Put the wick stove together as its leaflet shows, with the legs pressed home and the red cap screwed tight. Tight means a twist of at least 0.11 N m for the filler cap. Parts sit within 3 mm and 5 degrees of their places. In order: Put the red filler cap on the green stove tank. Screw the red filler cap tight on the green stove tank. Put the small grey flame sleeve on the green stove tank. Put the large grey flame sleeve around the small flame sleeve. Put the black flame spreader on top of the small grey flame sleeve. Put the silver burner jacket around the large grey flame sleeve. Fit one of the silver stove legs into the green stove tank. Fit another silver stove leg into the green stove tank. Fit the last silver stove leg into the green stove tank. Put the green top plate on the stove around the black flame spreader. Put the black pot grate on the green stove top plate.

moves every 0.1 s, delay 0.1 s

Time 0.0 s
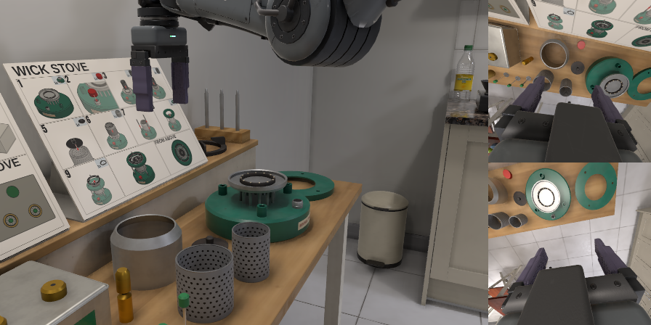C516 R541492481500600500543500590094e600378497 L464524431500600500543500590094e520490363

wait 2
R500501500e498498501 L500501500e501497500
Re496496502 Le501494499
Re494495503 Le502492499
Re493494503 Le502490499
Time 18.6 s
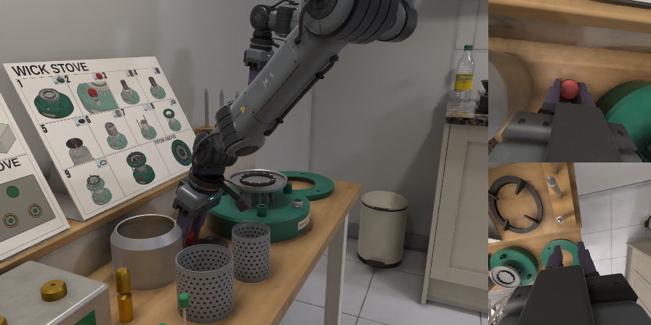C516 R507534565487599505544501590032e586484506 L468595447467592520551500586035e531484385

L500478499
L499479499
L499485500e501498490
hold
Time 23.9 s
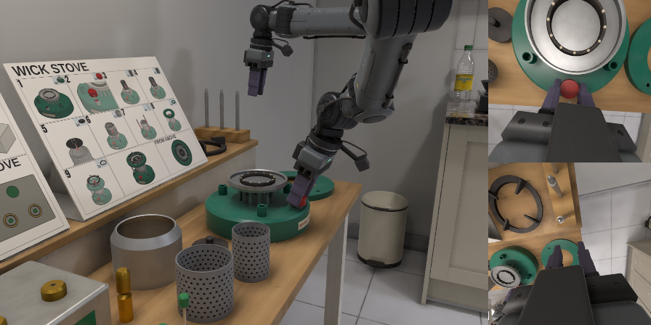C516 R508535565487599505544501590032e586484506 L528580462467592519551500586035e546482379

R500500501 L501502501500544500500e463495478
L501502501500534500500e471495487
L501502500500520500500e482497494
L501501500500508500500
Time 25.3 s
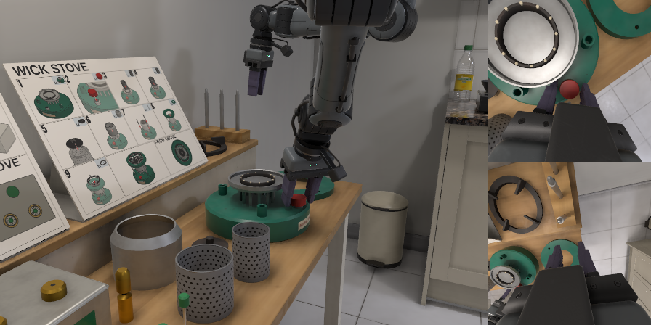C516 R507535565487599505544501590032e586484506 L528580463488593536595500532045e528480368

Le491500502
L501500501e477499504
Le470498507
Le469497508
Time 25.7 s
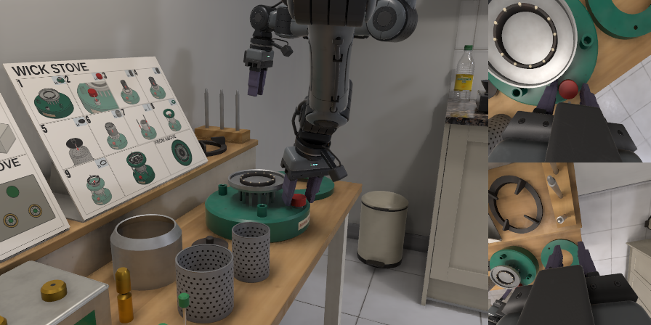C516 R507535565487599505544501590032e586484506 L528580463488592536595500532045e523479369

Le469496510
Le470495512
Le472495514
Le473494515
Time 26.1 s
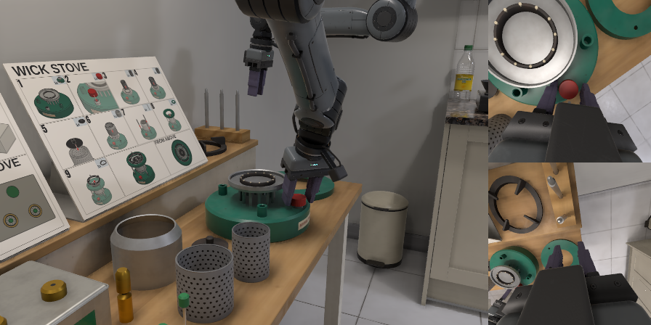C516 R507535565487599505544501590032e586484506 L528580463488592536595500532045e510478374

Le474494517
L500500500e476493518
L500500499501493500500e490498511
L500500498503484501500e507504503
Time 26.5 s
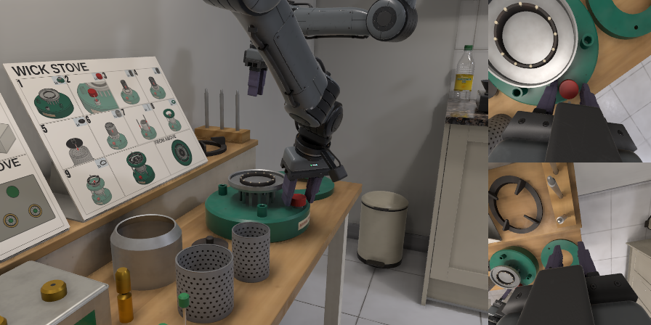C516 R507534565487599506544501590032e586484506 L528580463487592536594500533045e498475381

L502500498505473503500e522510504
L502500499507463505500e535515511
L502500499507459507500e544517520
L503500499506458508500e549516529
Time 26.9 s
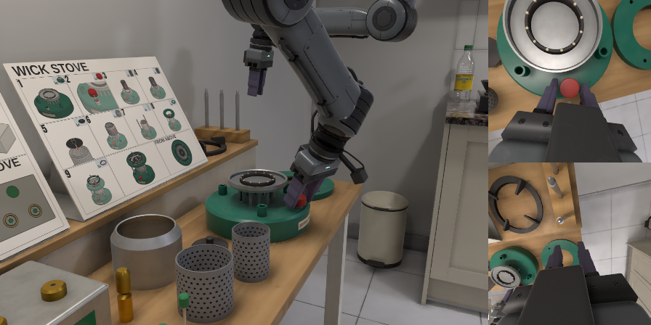C516 R507535565487599505544501590032e586484506 L528580462466588533570499572045e506479384

L503499500504457508500e553513537
L502499501502458507500e553507542
L501499501501458505500e549501543
L500499501500458502500e542496542
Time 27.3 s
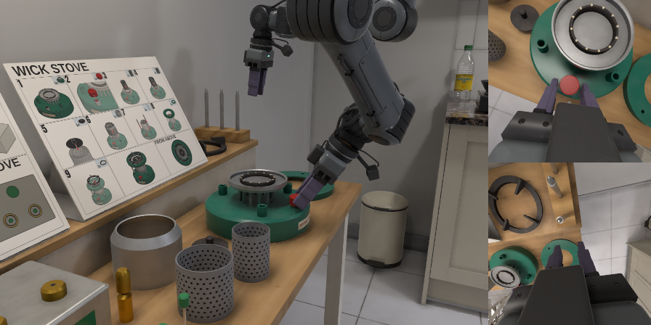C516 R508534565487599505544501590032e586484506 L529580462444582508513499599045e528484398

L501500501499464500500e527494535
L501500500499474500486e514495526
L500500499499485500500e505497514
hold
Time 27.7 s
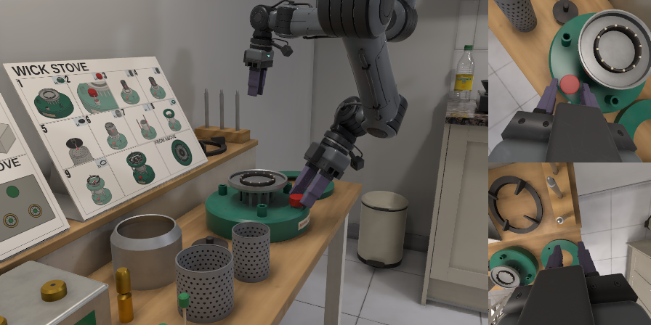C516 R507535565487599505544501590032e586484506 L529580463445582481466499594045e541482413

hold
hold
hold
hold
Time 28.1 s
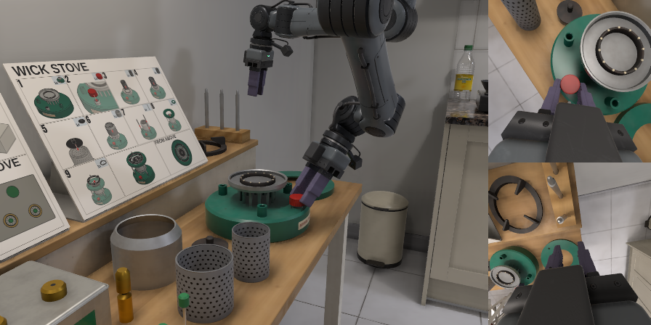C516 R507535565487599505544501590032e586484506 L530580463446582479464500593035e541482414

L500500500500508500500
L500500500500519500500
L499500500500532500500
L499500499500542500500
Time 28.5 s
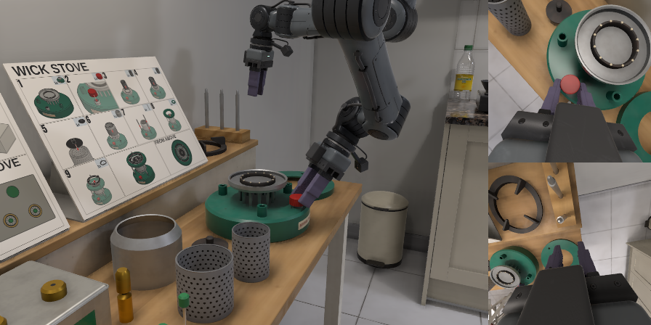C516 R508535565487599505544501590032e586484506 L530580462443582491484500599035e538483411

L499500499500547500500e453500462
L498500499500548500500e447495466
L498500499500548501500e446489471
L498500499500548501500e445484477
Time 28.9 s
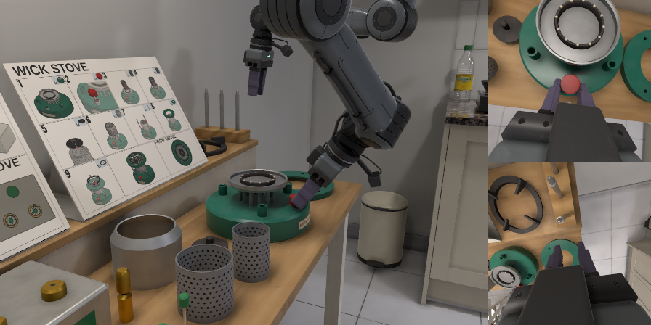C516 R508535565487599505544501590032e586484506 L530580462452582531553499585035e519483394

L497500500500548500500e446480483
L497500499500547500500e453479484
L498500499500539501500e465482489
L498500499500529501515e478487491
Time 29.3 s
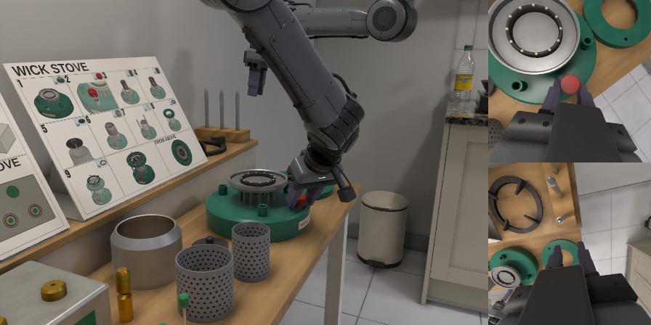C516 R507535565487599505544501590032e586484506 L529580461485582556596499528035e496475386

L498500500500516501510e490493493
L499500500500505501500e498498497
hold
L500500500
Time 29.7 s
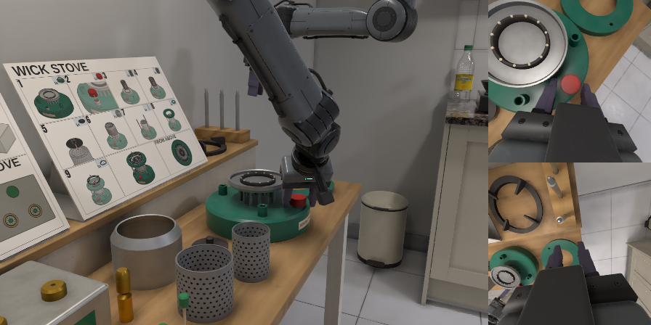C516 R507535565487599505544501590032e586484506 L529580461496582558600499508050e490471383

L500500501500500500500e497499507
Le492497515
Le490496518
Le490496519
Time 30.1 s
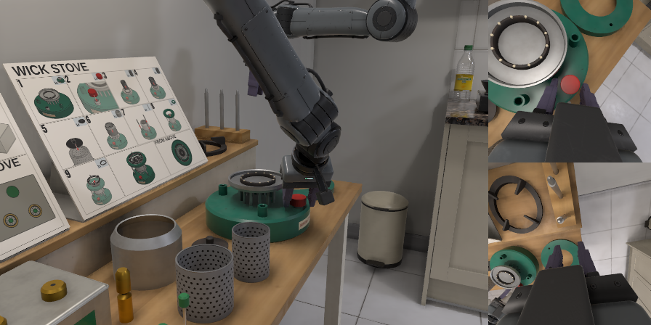C516 R507535565487599505544501590032e586484506 L529580461496581558600500508045e488470386

L500500500500498500500e494497517
L500500500500490500500e507505503
L501501500500479500500e521513494
L503501499499466500500e535520495
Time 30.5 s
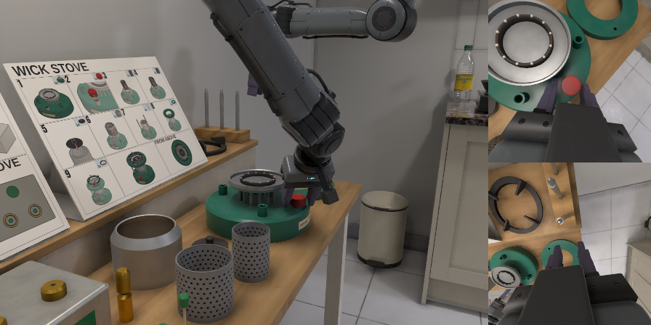C516 R507535565487599505544501590032e586484506 L528580461489581557598499519045e487470391

L502500502500456500500e547524501
L502500502500452500500e554524508
L501500501500451501500e556520517
L500500501500451501500e556515524
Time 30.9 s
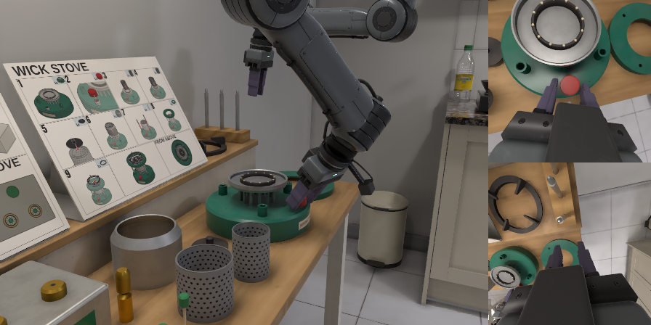C516 R508535565487599505544501590032e586484506 L529580462457582539566499575045e506479392

L501499501500451500500e554509530
L501499501499451500500e551503534
L501500501499453500500e546499537
L501500501500461500500e534496532
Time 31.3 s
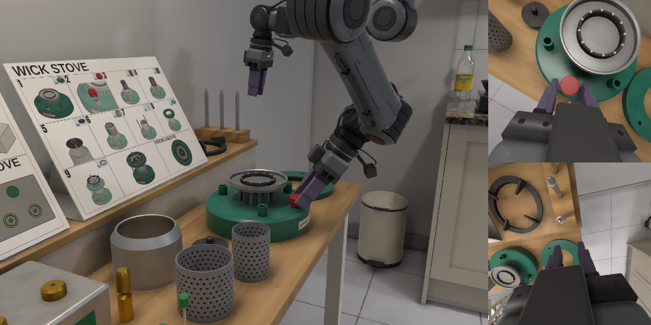C516 R507535565487599505544501590032e586484506 L529580463443582499498499600045e529484404

L500499500500472501486e522495525
L499499499499486501500
L500500500499496500500
hold
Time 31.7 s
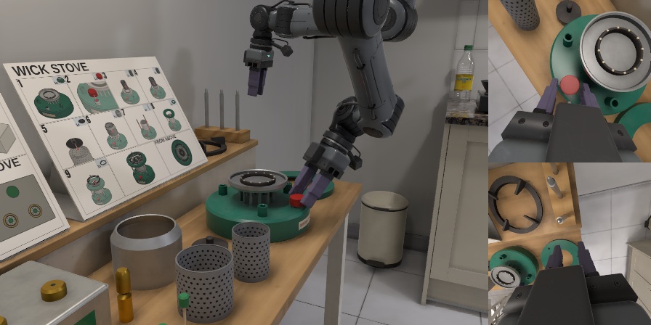C516 R507535565487599505544501590032e586484506 L529580463446581479464500593045e539482414

L501500500
hold
L501500500500502500500
L501500500500510500496
L501500499500521500500
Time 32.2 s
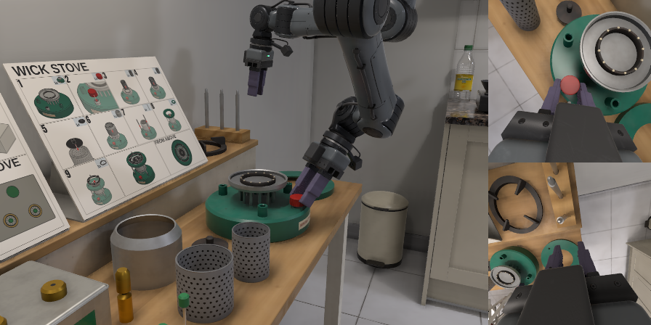C516 R507535565487599505544501590032e586484506 L529580463445581480465500594035e539482414

L500500499500534499500
L500500499500543499500e459503465
L499500498500547500500e451498466
L499500498500548500500e449493469
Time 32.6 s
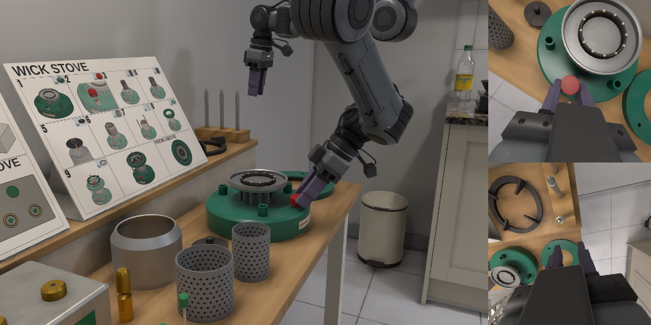C516 R508535565487599505544501590032e586484506 L530580462443582508513499599035e528484402

L498500498500548500500e447488474
L498500498500547501500
L498501498500547501500e455482477
L498500498499546501500e461480477
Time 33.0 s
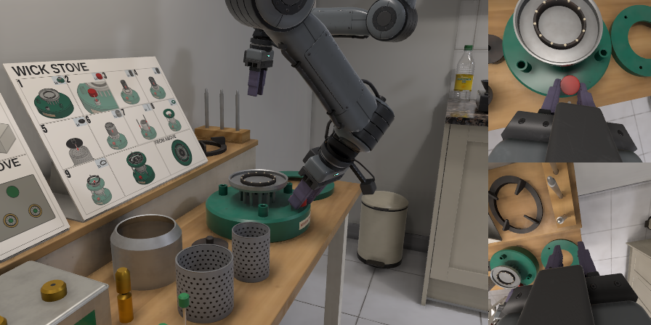C516 R507535565487599505544501590032e586484506 L529580462464582545577499564035e505479391

L498500498499538501500e469482485
L498500498500527501500e480488490
L498500498500514501500e491494493
hold
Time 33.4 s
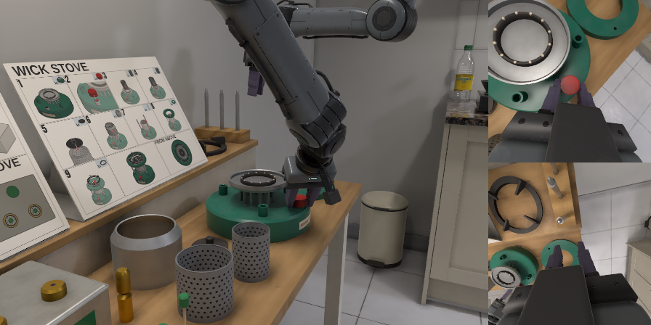C516 R507535565487599505544501590032e586484506 L529580462494581558599499512035e491472384

hold
hold
L499500498499500501514
L499500498499500500510
L499500498500500500500
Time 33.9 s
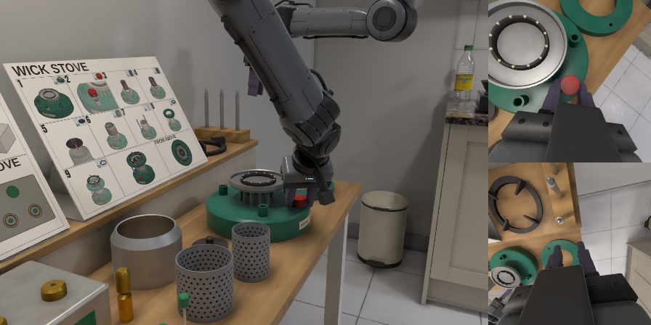C516 R507534565487599505544501590032e586484506 L529580462496582558600499508035e491471383

hold
hold
hold
Le498499505
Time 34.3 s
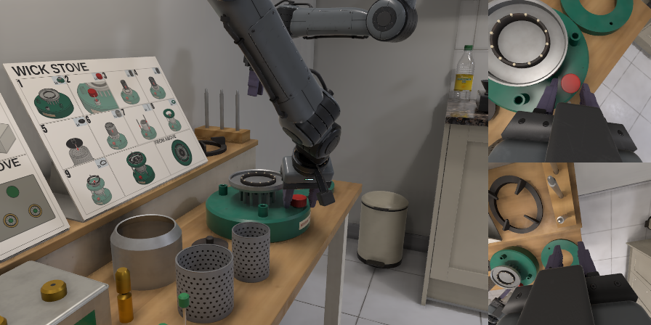C516 R507535565487599505544501590032e586484506 L529580461496582558600499508045e490471383

Le493497512
Le490497517
L499500501e490496519
Le491496519
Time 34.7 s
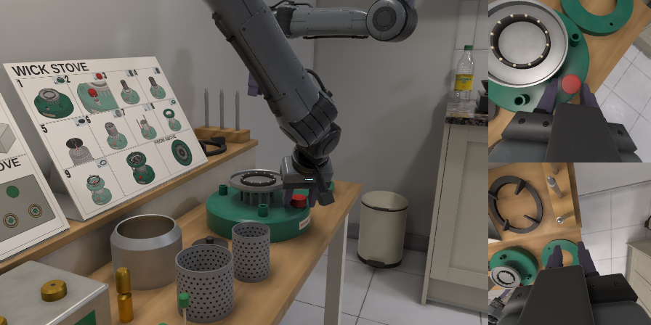C516 R507535565487599505544501590032e586484506 L529580461496582558600499508045e488470387

L500500500500493500500
L502500500500482500500
L503500500500469500500
L502500502500459501500e545523500
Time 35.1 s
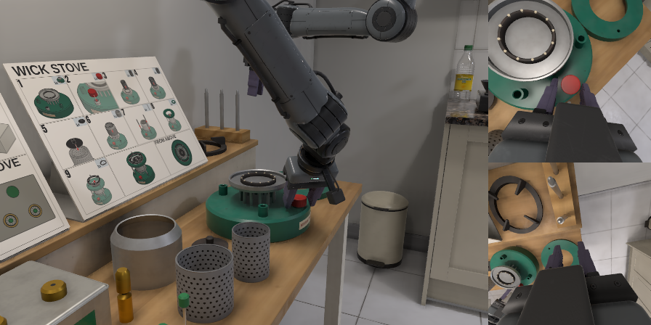C516 R507535565487599505544501590032e586484506 L529580461489582557598499521045e489471390

L502500502500453500500e552523509
L502500502500451500500e556520516
L501500501499451501500e557516523
L501500502499451501500e555511529
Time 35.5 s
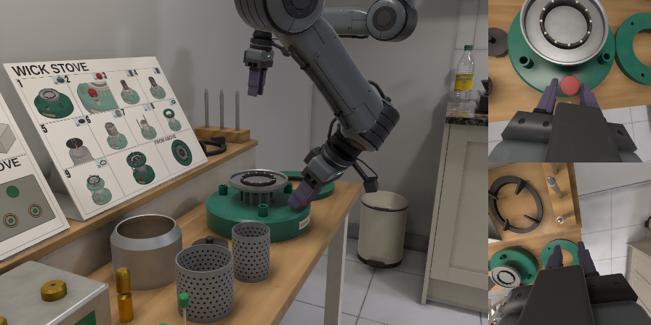C516 R507535565487599505544501590032e586484506 L530581462453582533556499583045e511481393

L501500502500451500500e552505534
L500500502500452500500e548499537
L500500501499459501500e537496535
L501499500499469500486e525495528
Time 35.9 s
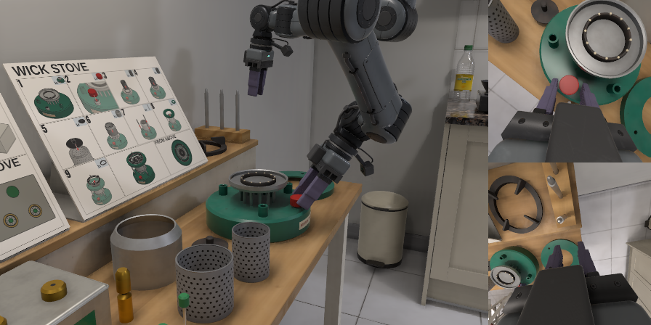C516 R508535565487599505544501590032e586484506 L530581463443582493486499599045e533484407

L500499500500481500500e514496516
hold
hold
hold
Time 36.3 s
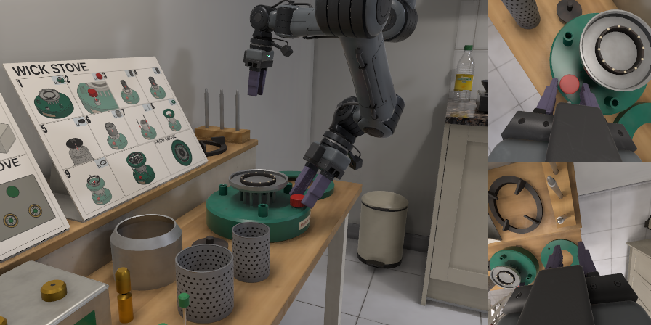C516 R507535565487599505544501590032e586484506 L530581463446582480464499593041e540482415

hold
hold
L499500500500507500500
L499500500500518500500
L499500500500531500500
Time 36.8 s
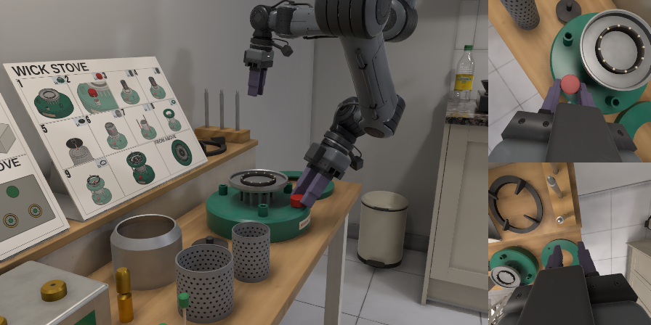C516 R508535565487599505544501590032e586484506 L530581463445582482468500595035e539482413

L499500500500542500500
L498500499500547500500e453500465
L498500499500548501500e447495469
L497500499500548501500e447490473
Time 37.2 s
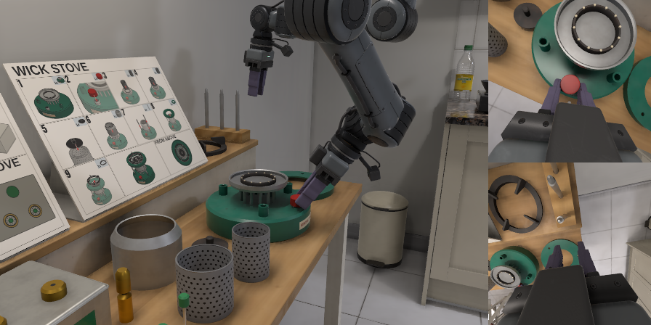C516 R508535565487599505544501590032e586484506 L530581462445582515526499597035e525484400

L497500499500548500500e446485478
L497501499500548500500e450481480
L497501499500548501500e458480478
L497500499500540501500e467483483
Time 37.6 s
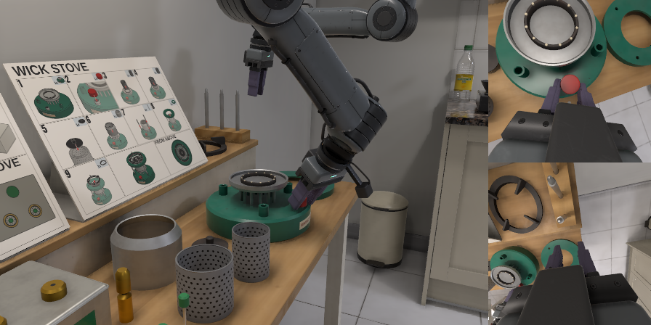C516 R507535565487599505544501590032e586484506 L530581462470582549585499553035e501477389

L498500499499530501514e476487492
L498500499500518501510e486492496
hold
hold
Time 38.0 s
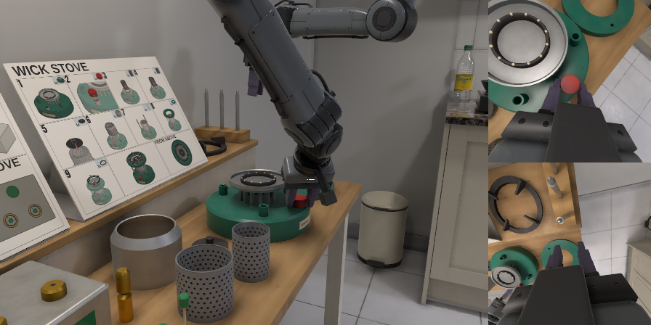C516 R507535565487599505544501590032e586484506 L529581461496581558600499508035e490471384

hold
Le498499506
L501500501e493497514
L500500501e490496518
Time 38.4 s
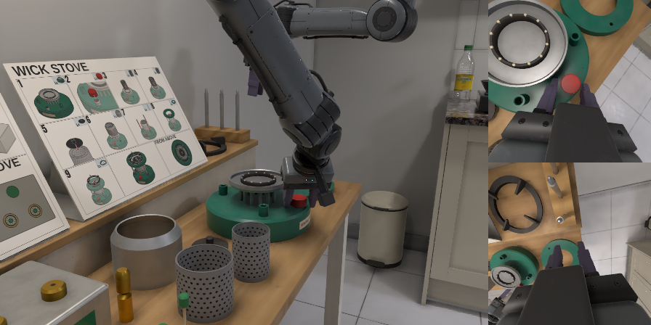C516 R507535565487599505544501590032e586484506 L529581461496581558600500508045e490471385

Le490495519
L500500500499499500500e493496517
L500500500499491500500
L500500500500480500500
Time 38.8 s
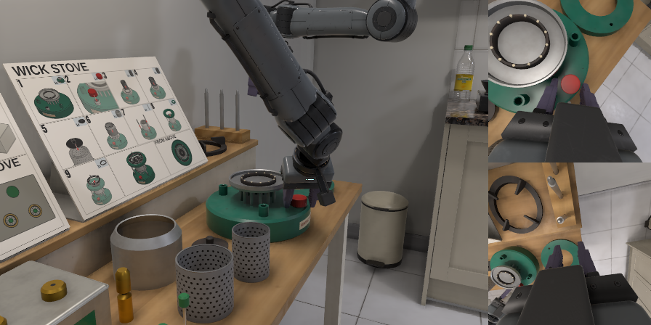C516 R507535565487599505544501590032e586484506 L529581461495582558600500509045e486469393

L502501500500467500500
L502500501500457500500e546524500
L502500501500453500500e552523509
L501500501500451501500e556520516
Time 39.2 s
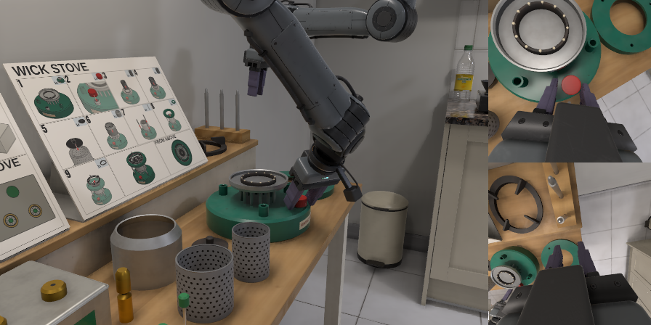C516 R507535565487599505544501590032e586484506 L529581462470582549585499553045e499477391

L501500501500451501500e557515523
L502500502500451500500e554510529
L500499502500451500500e551504534
L500499502500452500500e546499537
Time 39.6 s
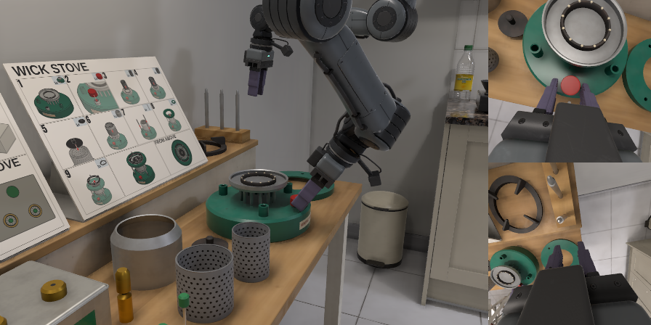C516 R508535565487599505544501590032e586484506 L530581462445582516527499596045e523484400

L501500501499461500500e535496533
L500500500499472500486
L500499499500484501500
hold
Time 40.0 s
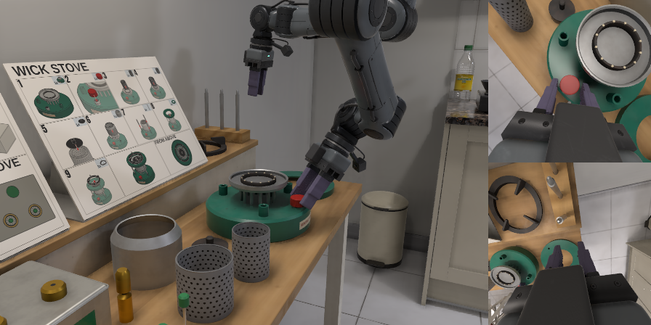C516 R508535565487599505544501590032e586484506 L530581463445582482468500595045e538482413

hold
L500500500
hold
L500500500500501500495
L500500500500509500500
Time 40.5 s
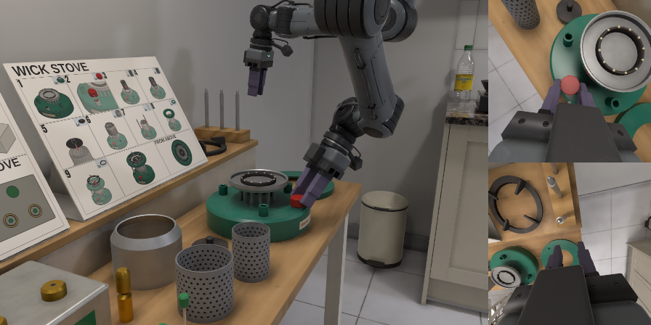C516 R507535565487599505544501590032e586484506 L530581463446582480464499593035e540482414

L500500500500520500500
L499500499500533500500
L499501499500543500500e460503467
L499501499500547500500e452499467
